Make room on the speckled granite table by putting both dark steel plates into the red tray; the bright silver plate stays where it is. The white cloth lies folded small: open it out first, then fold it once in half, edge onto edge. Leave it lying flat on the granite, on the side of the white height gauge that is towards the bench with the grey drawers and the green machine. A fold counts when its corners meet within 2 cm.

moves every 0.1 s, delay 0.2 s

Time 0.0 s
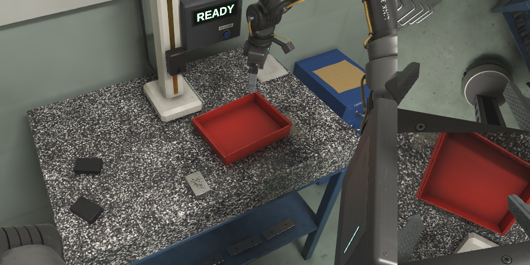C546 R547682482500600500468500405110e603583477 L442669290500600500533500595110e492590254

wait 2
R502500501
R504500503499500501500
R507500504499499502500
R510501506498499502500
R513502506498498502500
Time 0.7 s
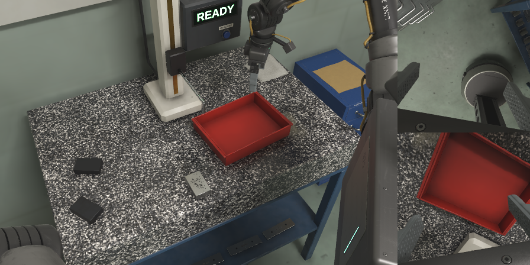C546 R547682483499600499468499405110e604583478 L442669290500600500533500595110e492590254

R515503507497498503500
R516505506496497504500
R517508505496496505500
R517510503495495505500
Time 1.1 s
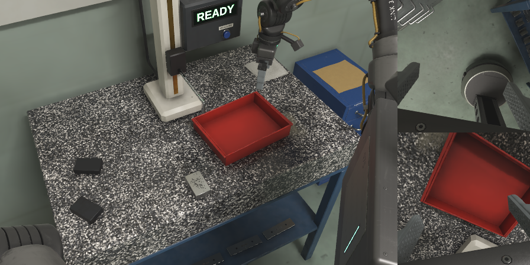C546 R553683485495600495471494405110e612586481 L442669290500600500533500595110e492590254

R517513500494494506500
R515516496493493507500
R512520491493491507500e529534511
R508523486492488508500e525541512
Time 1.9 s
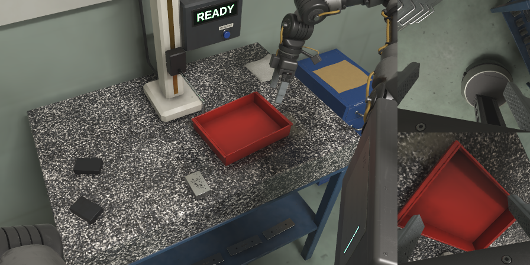C546 R563698479478594472500471404110e637612489 L442669290500600500533500595110e492590254

R482522461493478514500e494552508
R478520459495476515500e485549509
R476517457496474515500e479546506
R473513454497473516500e472542505
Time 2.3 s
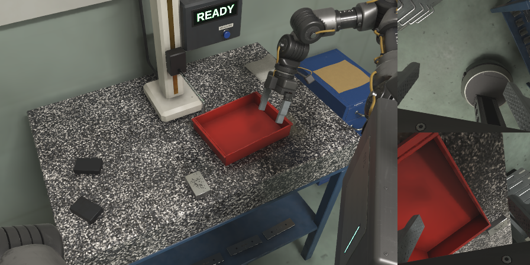C546 R557708465473585454534464413110e638633493 L442669290500600500533500595110e492590254

R472511453498471516500e464536504
R472507454500470517500e458528503
R473503454502469517500e453522501
R476500455504469517500e451516499
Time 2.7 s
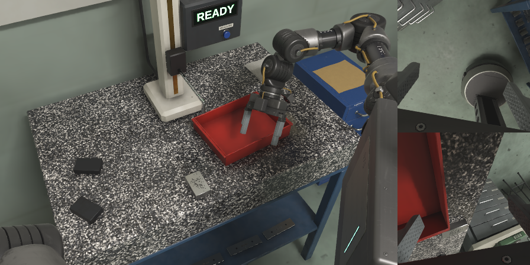C546 R547713448475577442569472433110e626651496 L442669290500600500533500595110e492590254

R478498456505467517500e448506498
R481497460506468517500e446499496
R483496465508467517500e447491494
R486496470509468516500e446486491
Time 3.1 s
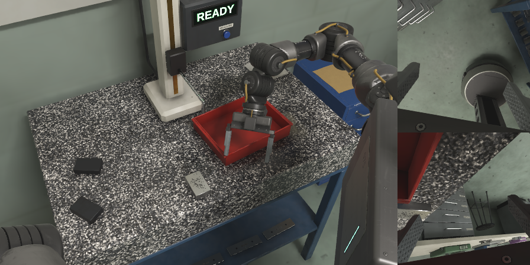C546 R535714427486575436598499478110e605658496 L442669290500600500533500595110e492590254

R488496477511469515500e449480489
R490497483512470514500e454474488
R491496490512471512500e458468487
R491496496513472511500e462467485
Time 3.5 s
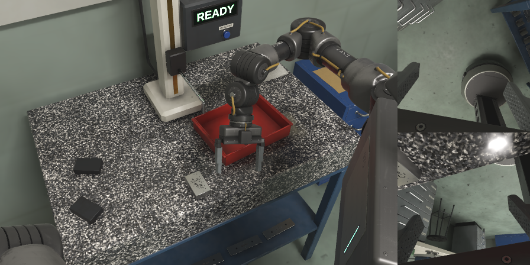C546 R529712415497582443594521526110e582653492 L442669290500600500533500595110e492590254

R491496501514474511500e467466485
R492496506514476510500e473464484
R493495509514478508500e477463484
R493494512514480506500e480466483
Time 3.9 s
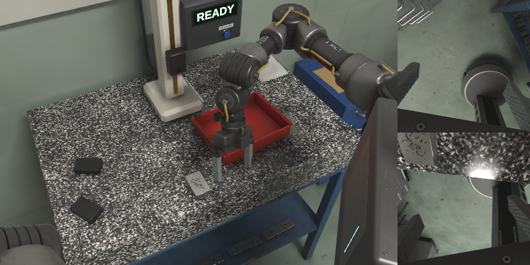C546 R526711413502591458575526561110e566639486 L442669290500600500533500595110e492590254

R493492514514482506500e484468484
R493492515513484505500e487469484
R494493515511486504500e490470484
R494492514510488503500e492474486
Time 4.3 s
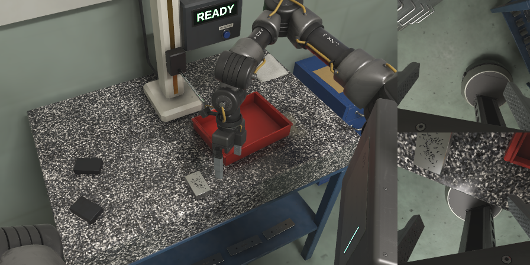C546 R522708419502598481547516587110e558624479 L442669290500600500533500595110e492590254

R495492513509490502500e494479488
R497494511508492502500e496483490
R497495509506494502500e497487492
R498496506504496501500e498491495
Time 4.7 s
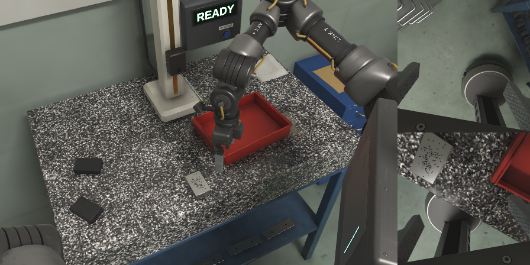C546 R520705425500600495531505595110e554613474 L442669290500600500533500595110e492590254

R499497504
R500499502501500500500
hold
hold
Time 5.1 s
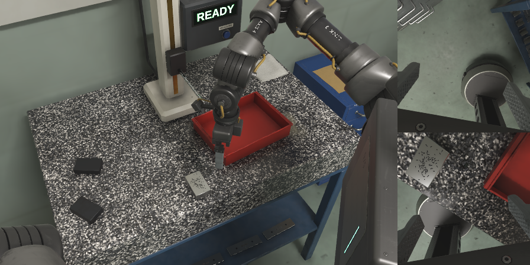C546 R519704427499600500526500597110e554609472 L442669290500600500533500595110e492590254

R488502495501500503500
R475504490502501506495
R461506484503501509500
R451508480504502511492
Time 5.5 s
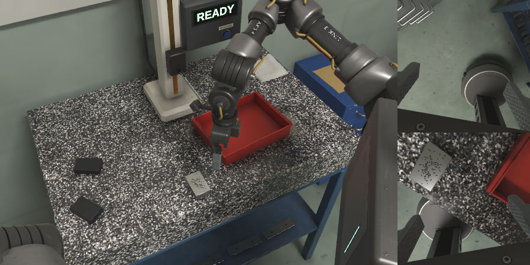C546 R518704427497600501526500597110e552610471 L442669290500600500533500595110e492590254

R447508478504502512500e470505468
R447507478504502513497
R446507478505502514500
R447507479504502514497
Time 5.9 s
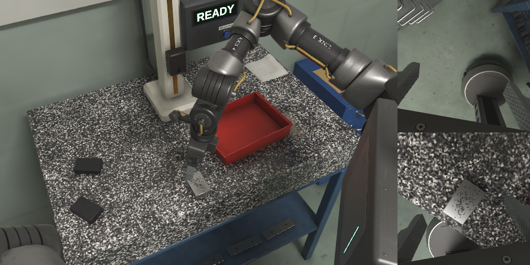C546 R496708418481598507529499596099e541612460 L442669290500600500533500595110e492590254

R447508479504502513500
R447507479504502513497
R446507478505502514500
R447507478505502514497e480515458
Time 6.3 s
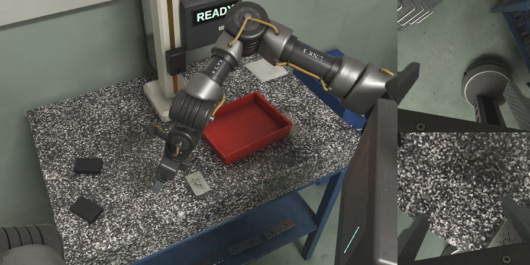C546 R473711409464592514532498595093e530617446 L442669290500600500533500595110e492590254

R447507478504502514500
R447506479504502513497
R447506479504502513500
R449505479504502513500
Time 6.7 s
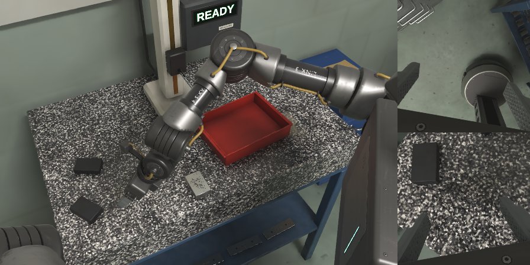C546 R451714400448583521535498593087e521624428 L442669290500600500533500595110e492590254

R459504483503502512500
R472502488503501508500e496524477
R485501495502500505500e499515490
hold
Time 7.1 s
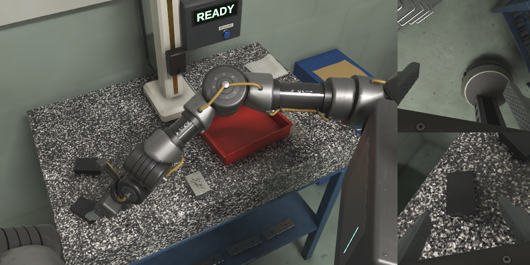C546 R432716392437573527538499592087e517634411 L441669290500600500533500595110e492590254

hold
hold
R495507503e499510501
R490515507499501500500e500520500
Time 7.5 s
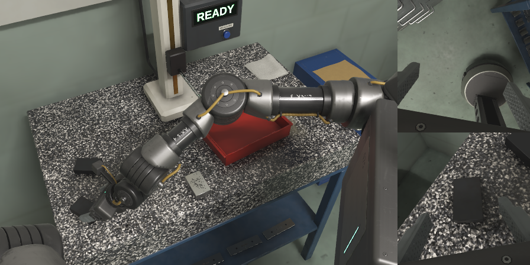C546 R429716392435571527538499592087e516638408 L442669290500600500533500595110e492591254

R487522510e501527496
R484523510e501528491
R484519509500501501500e502528488
R487516507
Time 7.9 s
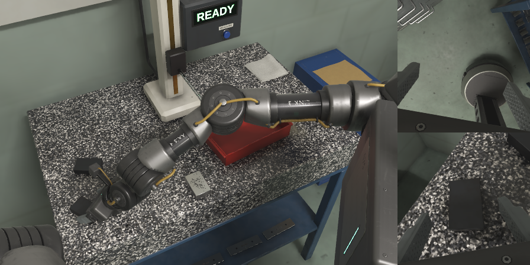C546 R425723395435571528539500592087e516645407 L442669290500600500533500595110e492591254

R490512504
R493507502
R496503502
hold
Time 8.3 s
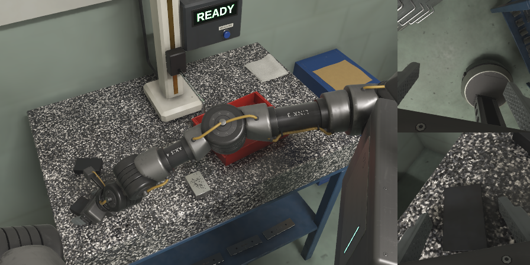C546 R420729397435571528540500592087e517655401 L442669290500600500533500595110e492590254

R500500500
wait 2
R500501500
R500503500
R501504500
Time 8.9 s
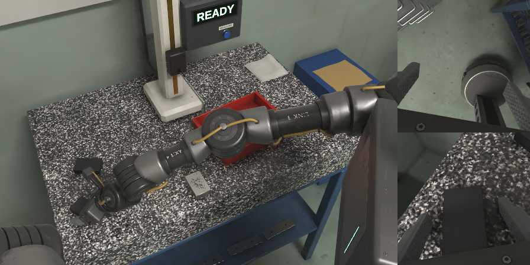C546 R419730398435570528540500592087e518657400 L442669290500600500533500595110e492590254

R501504500
R500504500
R500500500
hold
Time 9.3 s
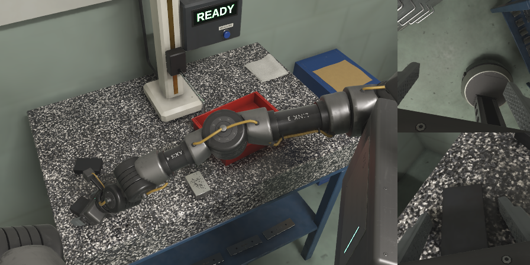C546 R419731398435570528540500592087e518658399 L442669290500600500533500595110e492590254

hold
hold
hold
hold
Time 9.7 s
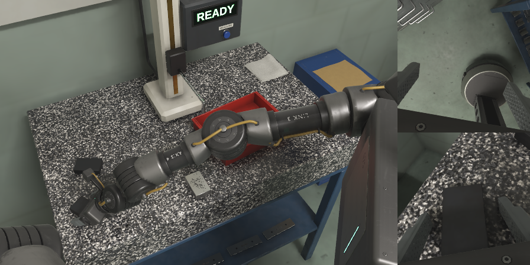C546 R419731398435570528540500592087e518658399 L442669290500600500533500595110e492590254

R500498500
R500497500500499500460
R500497501500499500460
R501498501500500500460
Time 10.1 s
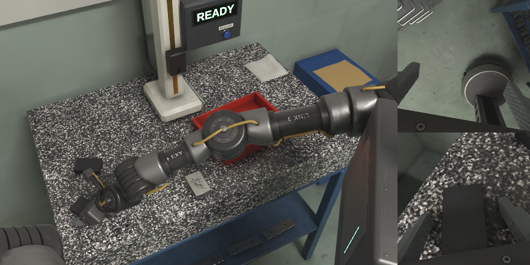C546 R419731397435570528540500592087e518658399 L442669290500600500533500595110e492590254

R501499500500500500460
R500500500500500500460
R500500500500500500490
R500500499500500500490
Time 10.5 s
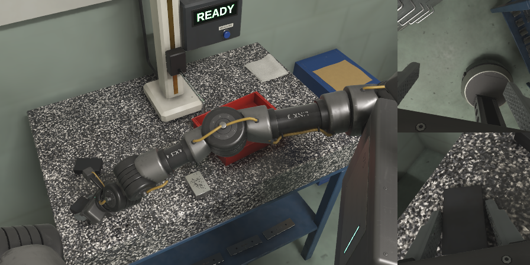C546 R419730398435570528539500592052e517657401 L442669290500600500533500595110e492590254

R500500499500500500490
R500500500500500500490
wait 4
R500488498
R502475496
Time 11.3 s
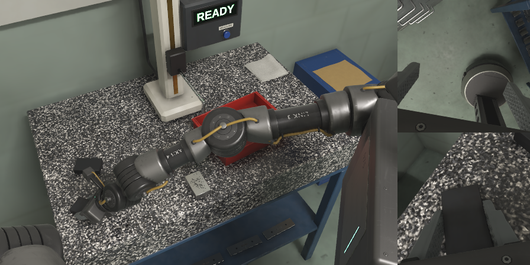C546 R419730398435570528540500592050e518657400 L442669290500600500533500595110e492590254

R507462496498498501500
R516459497495496502500
R522465498490493504500
R527476499487491505500
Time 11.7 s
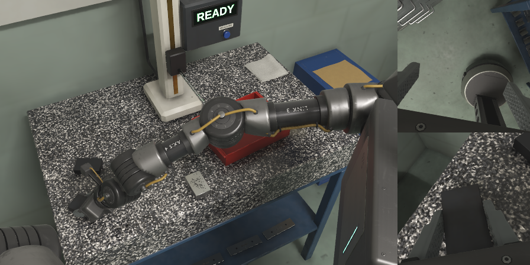C546 R420723396435571526539501592050e517649406 L441669290500600500533500595110e492590254

R535483503485490505500
R543486507486490504500
R551490513492493498500e524483556
R555493516498497491500
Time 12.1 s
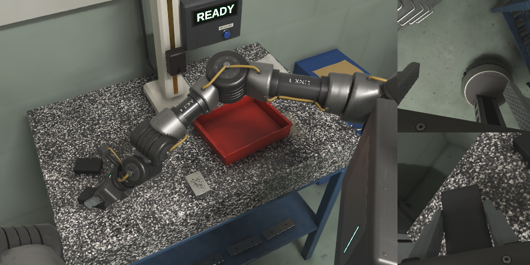C546 R432712395429570507527518595050e521638433 L441669290500600500533500595110e492590254

R556496518501499487500
R555498519502499486500
R554499520503499487500
R555499522503499488500
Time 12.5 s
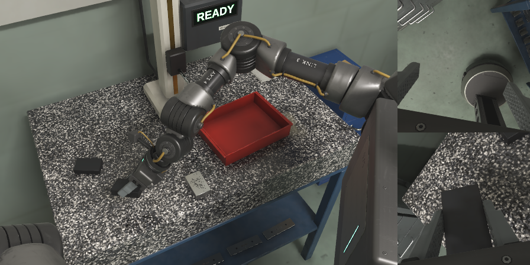C546 R454710402436577498523522595050e530631451 L442669290500600500533500595110e492590254

R556499522503499488500e517484519
R555498522502500488500e518483518
R555499522502500488500e519485518
R555499522503499488500e519487517
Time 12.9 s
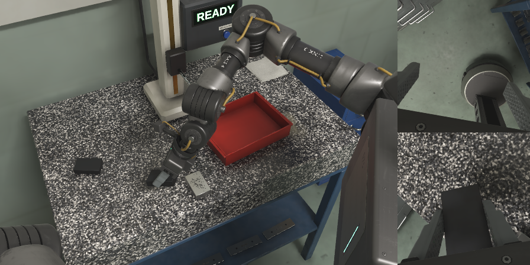C546 R474710409449586500524515596050e537625460 L441669290500600500533500595110e492590254

R554499524503499487500e520489518
R554499527503499486500e523489520
R551499531503499488500e526492521
R548498534503498491500e532495525
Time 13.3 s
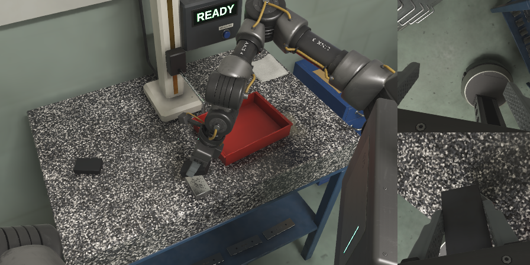C546 R500711420467594503526506597050e545620468 L441669290500600500533500595110e492590254

R542498538503498494500e537498528
R537498543503498496500e543501529
R533498547504497497500e547503529
R529499548504497498500e550506527
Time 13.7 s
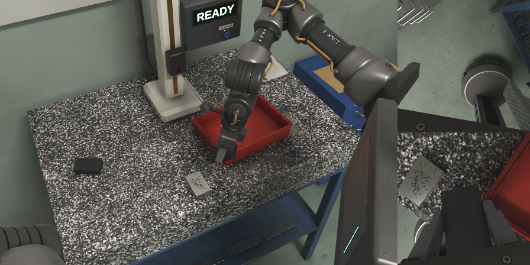C546 R520711434480598506523498597050e558618478 L442669290500600500533500595110e492590254

R524499544503497503500e555511526
R520499538502497509500e562514524
R516498532501497514500
R514497529501497516500
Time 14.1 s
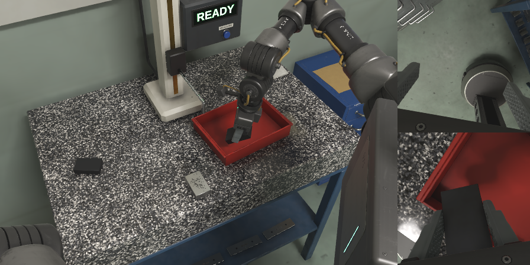C546 R532711454480598510519494598050e580621490 L441669290500600500533500595110e492590254

R514497528500497518500
R513498526500497519500
R512498526500497519500
R511498524500497518500
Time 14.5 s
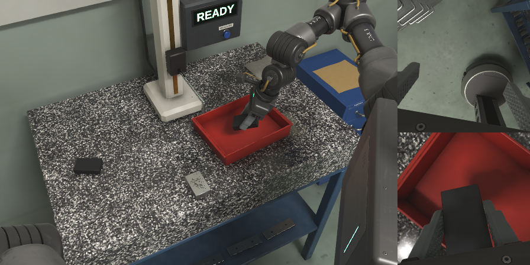C546 R538711467459591510515497599050e612632497 L442669290500600500533500595110e492590254

R511502522501497517500
R511508520501498516500
R510522516500499510500
R508534510500500504500e504496498
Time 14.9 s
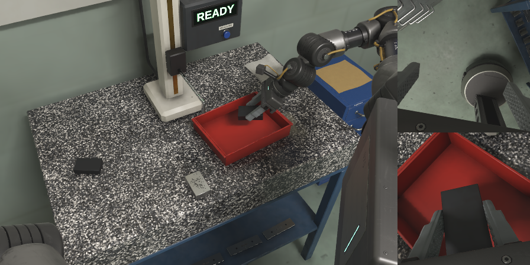C546 R543712477437577508511500599050e645646491 L442669290500600500533500595110e492590254

R504532504e489491505
R501522500e488493506
R500511498e490496504
R501507498
